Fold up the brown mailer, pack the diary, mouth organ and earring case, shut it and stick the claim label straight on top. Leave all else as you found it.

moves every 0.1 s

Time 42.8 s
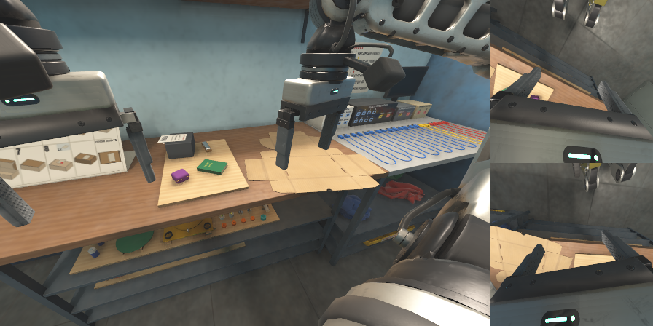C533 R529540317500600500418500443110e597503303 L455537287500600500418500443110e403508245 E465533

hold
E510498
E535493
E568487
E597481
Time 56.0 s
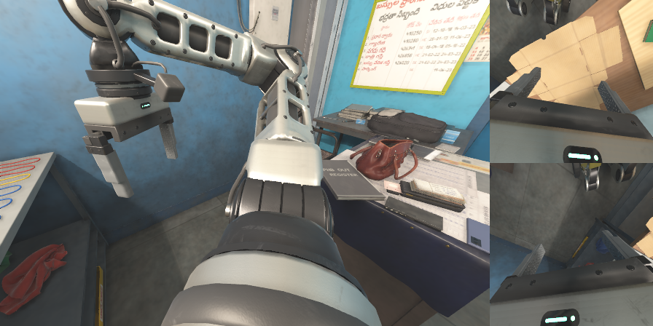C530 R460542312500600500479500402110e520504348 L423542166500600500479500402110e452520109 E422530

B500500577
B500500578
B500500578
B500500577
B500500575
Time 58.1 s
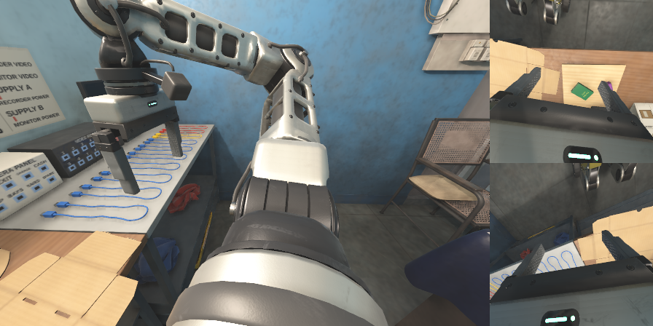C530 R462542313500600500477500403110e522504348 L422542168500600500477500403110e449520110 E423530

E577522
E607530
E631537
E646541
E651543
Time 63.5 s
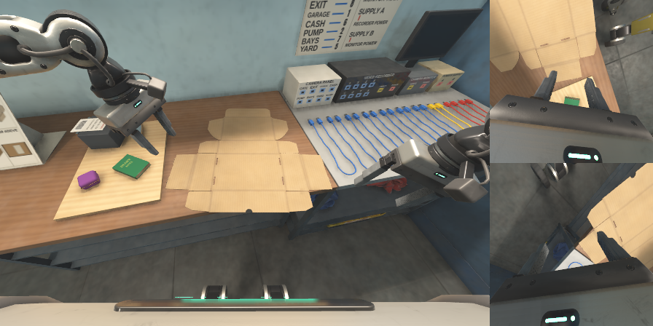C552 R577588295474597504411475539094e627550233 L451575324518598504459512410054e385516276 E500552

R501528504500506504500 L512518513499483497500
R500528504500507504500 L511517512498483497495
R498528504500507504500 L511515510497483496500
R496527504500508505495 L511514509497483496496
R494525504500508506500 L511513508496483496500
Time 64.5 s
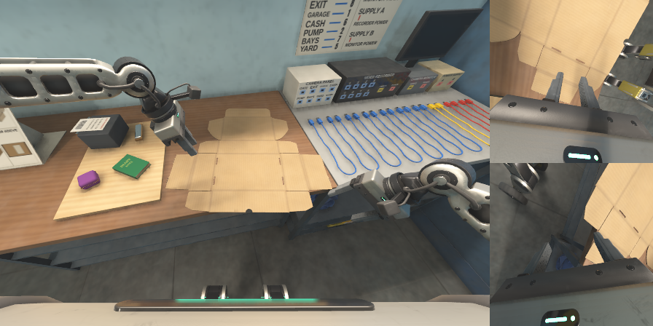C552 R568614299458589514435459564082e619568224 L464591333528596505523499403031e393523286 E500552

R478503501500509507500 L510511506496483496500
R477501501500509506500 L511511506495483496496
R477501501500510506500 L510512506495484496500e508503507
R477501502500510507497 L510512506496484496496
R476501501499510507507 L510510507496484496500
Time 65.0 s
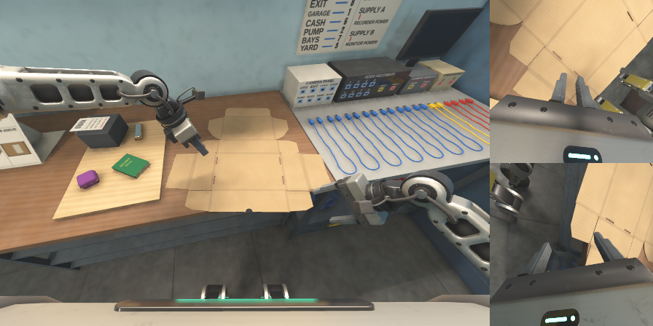C552 R556614300450584522454452575081e613575222 L469597337533594507552488416019e397525290 E500552

R476501502500510507500 L510511506495484496495
R476502502500510507500e481516492 L510511506495483496500
R476501501500510507500e480516492 L509512506496483496496
R477501501500510506500e481515493 L510511507496484496500
R477502501500510506496e480515493 L510512507495484496500
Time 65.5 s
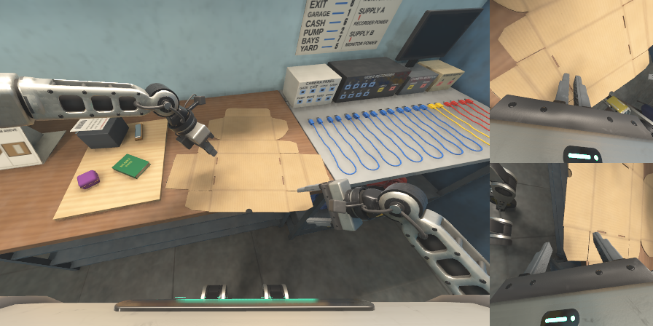C552 R542615301445577532476448582079e603584218 L475603340538592510575476438010e401529293 E500552

R477501501500509507500e478514492 L511511507495484496500
R477501502500509507500 L510512507496483496490
R478504504500509505500 L510513506496483496500
R480509505499507504500 L509516506496484496500
R482514507500506504500 L507526505497489497500
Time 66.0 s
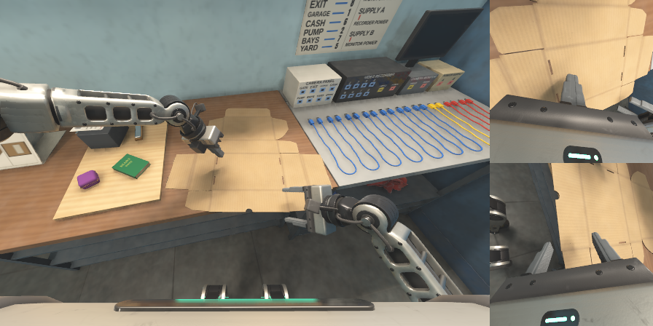C552 R530618302443571541495447585075e591592215 L481611344541590514588465467000e405533296 E500552

R484516508500504503500 L504534503498494498500
R490510505 L501524501499497499500
R497503502
hold
hold
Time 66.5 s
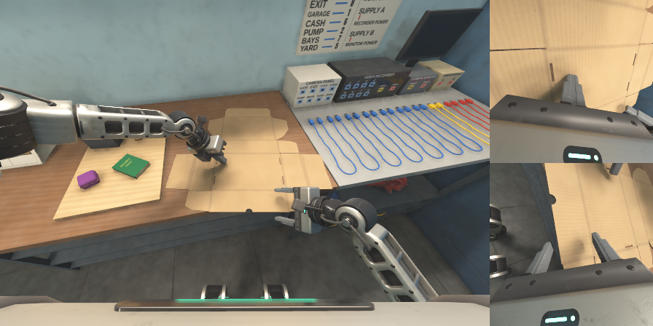C552 R525622304443570543500447585075e586594216 L482620345542589515589463473000e408538297 E500552

L500500500
hold
R501500501 L500501500
R501500504 L500502500
R501501505500501500500 L500504500
R501501505 L500504500
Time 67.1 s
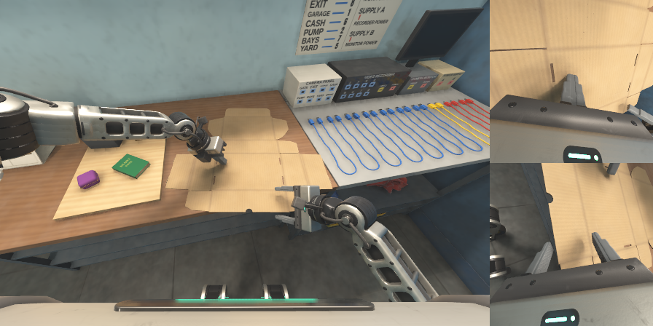C552 R526622306443570543500447585075e586594217 L482621345542589515589463473000e408539297 E500552

R501500505 L500504500
R501500505 L500504500500500501500
R501501504 L500504500
hold
R500500501
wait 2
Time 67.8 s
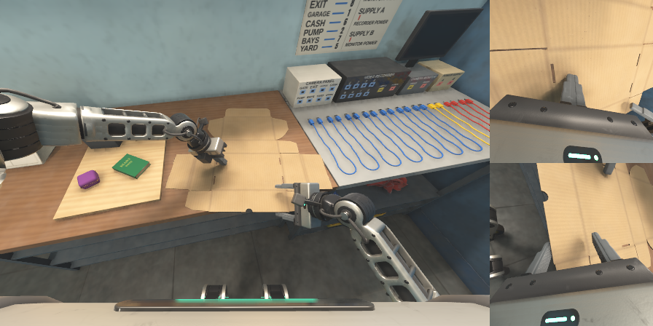C552 R526623308443570544500447585075e586595219 L482622345541590515589463473000e409540297 E500552

R500496499499500501491
R500493498499500501483
R500492499499500500500
R499492499498500500474
R499492500498500500500
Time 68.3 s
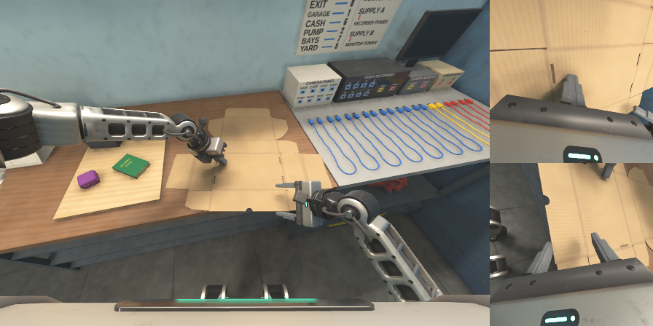C552 R526620307443570542500449586058e587595220 L482622345542590515589463473000e409539297 E500552

R498492502499500500483
R497493503499500500500
R497494504499500501491
R497495504498500501500
R497497505498500500492e494504508
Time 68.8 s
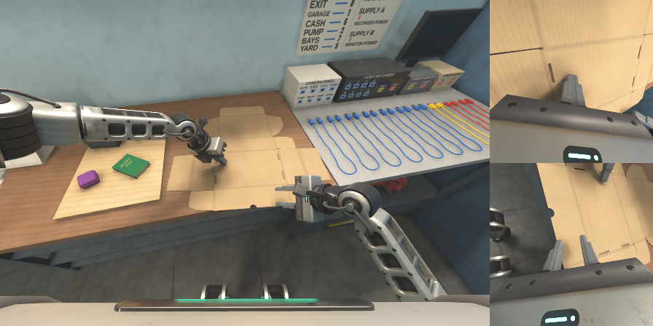C552 R525616308442571540501452588033e586596224 L482622345541590515589464473000e409539297 E500552

R497498505498500500500
R497498506498500500492
R496499506
R496499507499500500492
R496500508498500500500
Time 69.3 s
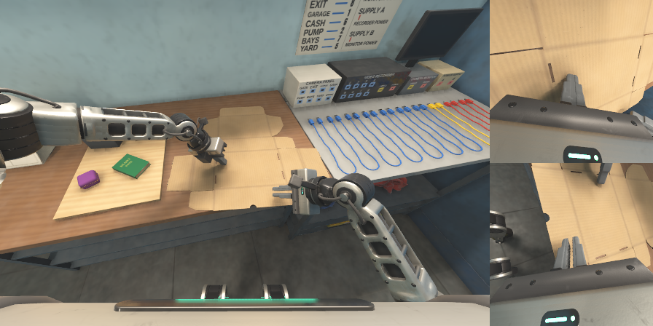C552 R523615311442572538500454589007e584597229 L482622345541590515589464473000e409539297 E500552

R496501509497500500500
R498501507491500500500
R500500506485500500500
R500499506482500500500
R500499506482500500500e491499532
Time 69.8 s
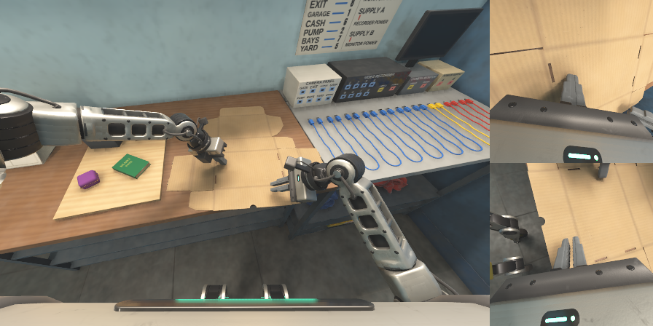C552 R522615315442579522500474596007e581598242 L482622345541590515589464473000e409539297 E500552

R501499506482500500500
R501499506482500500500
R500500506482500500500
R500501506482500500500e496491529
R500501506482500500500e501488529
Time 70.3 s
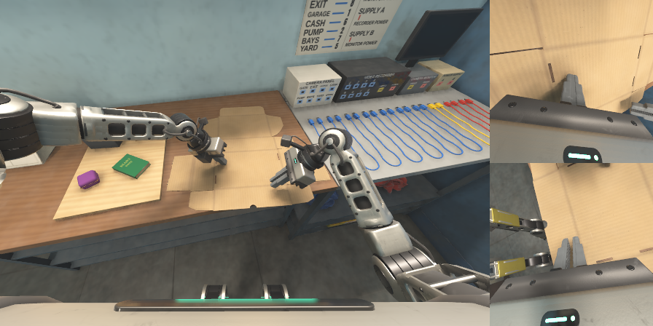C552 R522615319442581493501508600007e577595259 L482622345541590515589463473000e409540297 E500552

R500501506482500500500e503487528
R500502506483500500500e503486527
R500502506483500500500e502485525
R501502505483500500500e500485524
R500503505484500500500e498485522
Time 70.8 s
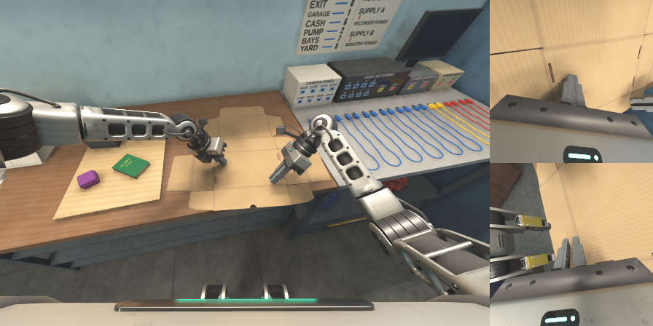C552 R522616322442574466500541591007e578587274 L482622345541590515589464473000e409539297 E500552

R500503505486500500500e498486520
R500502503489500500509e499487516
R500500500498500500500e509493504
R500497496509500500511e519499492
R500497494514500500500e520503484
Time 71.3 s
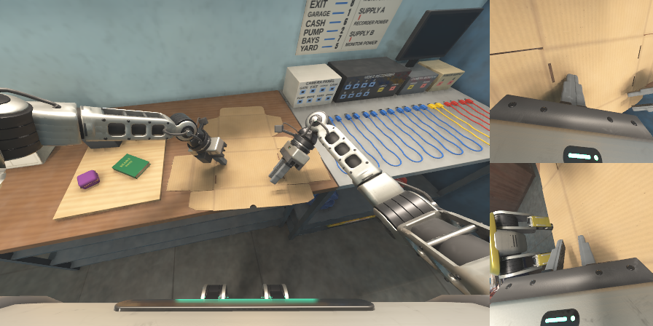C552 R522616322442571459500550587026e582582278 L482622345541590515589463473000e409539297 E500552

R500498495515501500510
R500498496516501500500
R500498496516500500508
R500499495516500500500
R500499495515500500506
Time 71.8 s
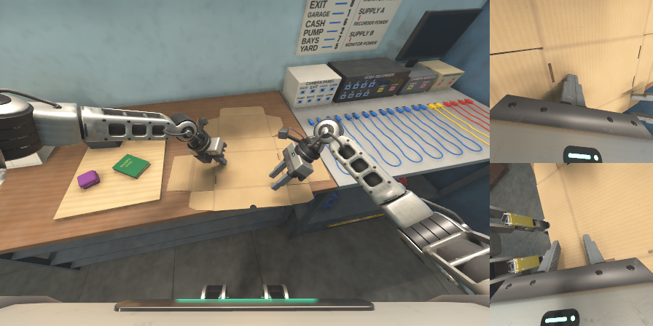C552 R522615320442579481501524597044e591584268 L482623345541590515589464473000e409540297 E500552

R500499495514500500500
R499499496513500500500
R500500498508499500500
hold
R500500500
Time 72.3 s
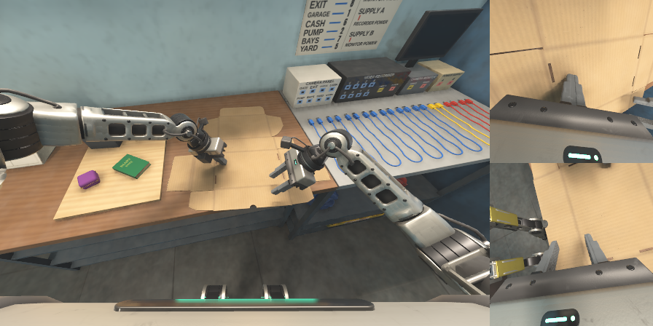C552 R522615318443582498500503600050e595585262 L482623345541590515589464473000e409540297 E500552

hold
R500500499500500501503 L501501498500500500522
R503501492505500501500 L502491498499499501500
R505501483510500501495 L501483498498498503535
R505501479512499502500 L505486498497496505500
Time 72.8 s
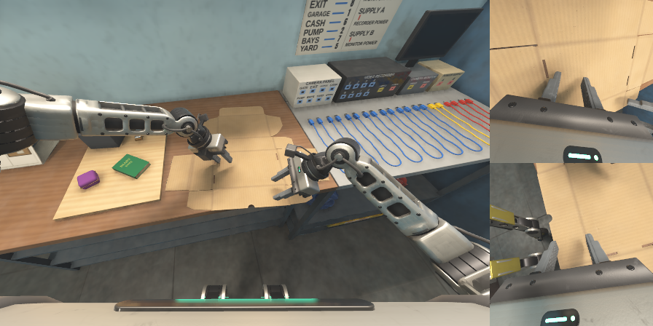C552 R524615312441581506500493600048e599585256 L483618344538591515591466476039e409537298 E500552

R505501480512499502494e515499466 L509494497496494508516
R505501480512499502500e515497466 L511499496495493509500
R505500479512499502500e516493466 L510500497495492509516
R505500479512499502500 L510501497495493509500
R505500479512499502500 L511501496495493510516
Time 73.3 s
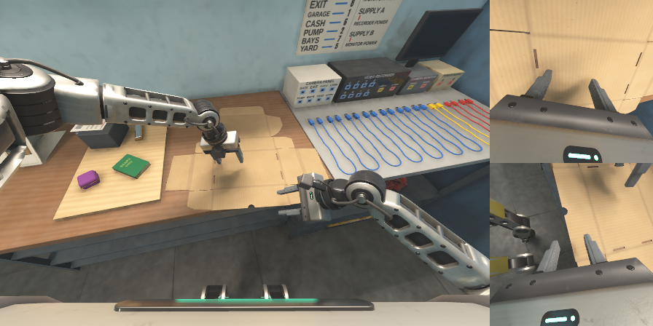C552 R527615301438575523499470595047e608582237 L488617342521597510598480491085e420532303 E500552

R505501479512499502500 L511501496495493510500
R504501479512499502503 L511500496495493509517
R503501480512499502500 L510500496495493509500
R503501482512499502494 L510502496495493509506
R503502485512499502500 L508510497496495507500
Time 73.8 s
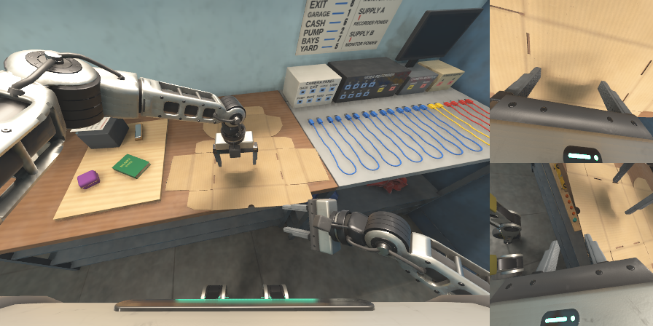C552 R528615291435566537499450587049e614573219 L494618340504600503600496504110e435532307 E500552

R502504489512499502500 L504518498497497504500
R498505495512499502500 L502517499499498502500
R496507501512499501500 L500511500
R495508504512499501500 L501505498500501500500
R495509505512499502500 L501503496500502500500
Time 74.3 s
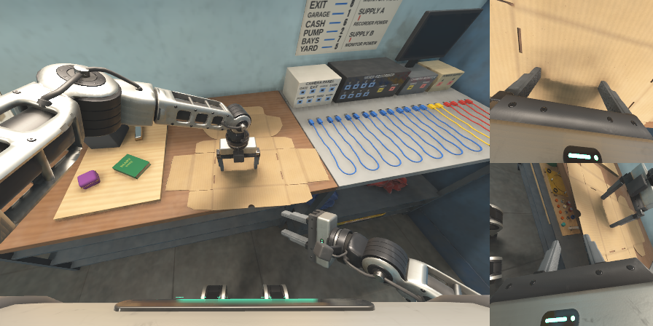C552 R527619289432553551499429571044e614571212 L495624340500600500600500507110e440536307 E500552

R495509506512499502500 L501503494
R495508505512499502500 L502503493500502500500
R494507505512499502500 L502503493499503500500
R495507505511499502500 L502503493499503500500e503498501
R497505503507500501500 L502503493500503500500
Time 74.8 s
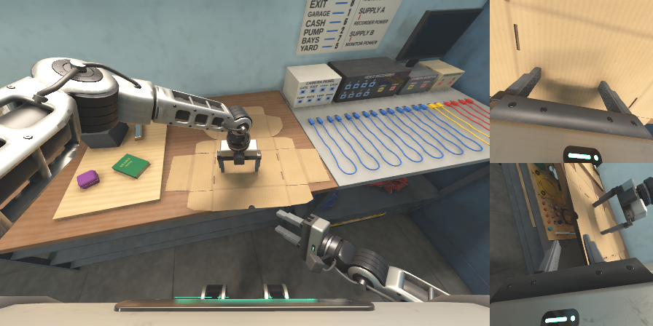C552 R524623292429538560500416554044e612573214 L496623337500600501600500503110e440534307 E500552

L502503493
R500500500500500500500 L502503492499502500500
L501504493499503500500
L501506495
L501508496
hold
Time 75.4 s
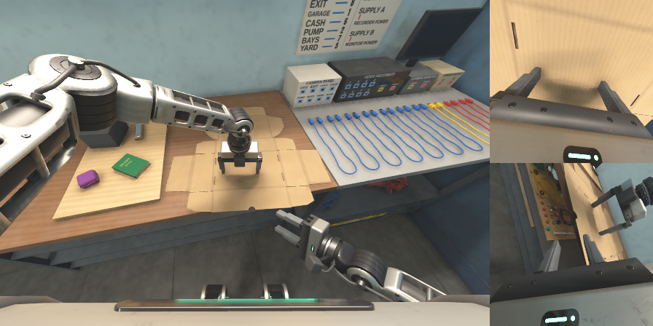C552 R524623292430537560501415553044e612574214 L497623335500600501600500500110e440533307 E500552

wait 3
R501500501
hold
R500500501
hold
R500500501
R500500503 L501508497
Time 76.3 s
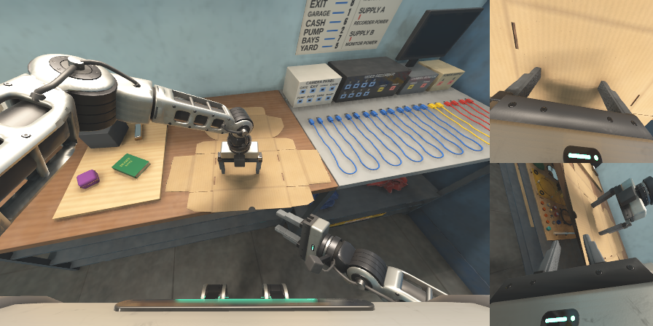C552 R524623292430537560501415553044e612574214 L497623335500600501600500500110e440533307 E500552

R501500511500498500500
R502500521500496500500
R503500525500495500500
R503500525500496500500
R502500526
